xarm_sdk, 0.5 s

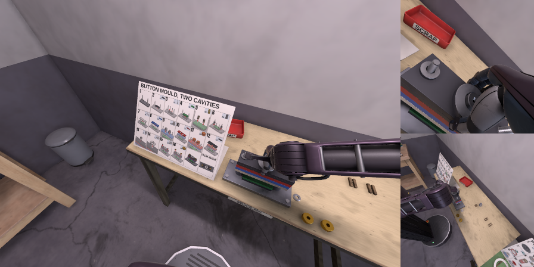R 460 -52 123, -1 0 -100, 100 0 -1, 48, tips 13 10 105, 18 70 105, 4 71 105, -10 71 102, -23 70 92. Base. Camera 125 32 559, 63 30 -72, 43 -90 0
arm.set_servo_cartesian([459.9, -51.9, 122.7, -179.4, -0.1, 89.9])
arm.set_gripper_position(503)
arm.move_thumb(13.2, 10.1, 104.7)
arm.move_index(18.4, 69.7, 105.3)
arm.move_middle(3.7, 71.0, 105.0)
arm.move_ring(-10.1, 70.6, 102.0)
arm.move_little(-23.2, 70.5, 91.6)
base.move(0.0, 0.0, 0.0)

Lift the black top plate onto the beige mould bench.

arm.set_servo_cartesian([459.5, -51.8, 129.6, -179.8, 0.2, 90.8])
arm.set_gripper_position(344)
arm.move_thumb(16.6, 53.2, 88.7)
arm.move_index(17.3, 41.8, 99.3)
arm.move_middle(4.0, 55.9, 101.9)
arm.move_ring(-9.8, 64.9, 101.3)
arm.move_little(-23.1, 67.6, 91.6)
base.move(-0.2, -0.1, 0.0)
